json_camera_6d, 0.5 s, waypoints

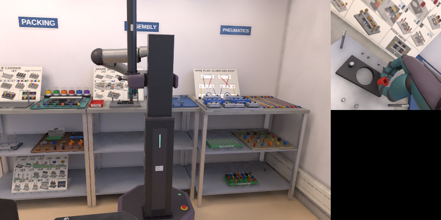R -271 -92 1974, -4 96 27, -15 -27 95, 15, tips 15 31 124, 23 61 125, 6 61 125, -10 43 56, -22 42 51. Base. Camera 472, 3 -97 -25
{"arm": {"position": [-0.271, -0.092, 1.974], "rotation": [-0.988, 0.001, -0.158, -0.152, -0.274, 0.950], "gripper": 0.015, "thumb": [0.015, 0.031, 0.124], "index": [0.023, 0.061, 0.125], "middle": [0.006, 0.061, 0.125], "ring": [-0.010, 0.043, 0.056], "little": [-0.022, 0.042, 0.051]}, "base": [0.000, 0.000, 0.000]}

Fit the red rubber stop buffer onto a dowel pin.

{"arm": {"position": [-0.271, -0.088, 1.976], "rotation": [-0.988, 0.001, -0.158, -0.152, -0.274, 0.950], "gripper": 0.000, "thumb": [0.016, 0.041, 0.121], "index": [0.022, 0.055, 0.123], "middle": [0.006, 0.056, 0.123], "ring": [-0.010, 0.042, 0.056], "little": [-0.022, 0.042, 0.051]}, "base": [0.000, 0.000, 0.000]}
